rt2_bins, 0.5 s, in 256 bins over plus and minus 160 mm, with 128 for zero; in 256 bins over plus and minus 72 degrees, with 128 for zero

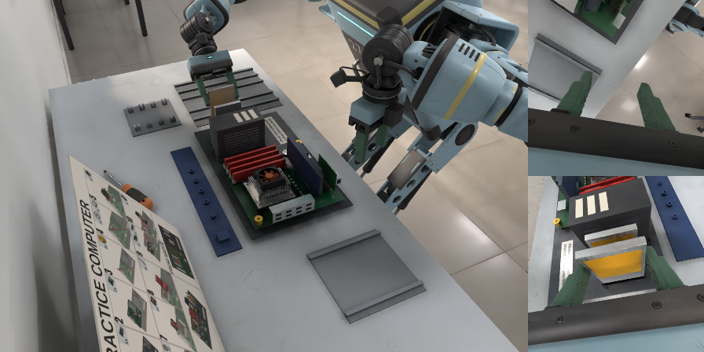R 519 -68 110, 0 82 -58, 100 0 0, 69. L 345 348 180, 0 0 -100, -94 -35 1, 60. Base. Camera 811 910 732, -29 -69 -66, -92 40 -2

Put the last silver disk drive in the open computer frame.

0 128 127 124 128 128 128 120 128 128 128 128 128 128 117 128 128 128
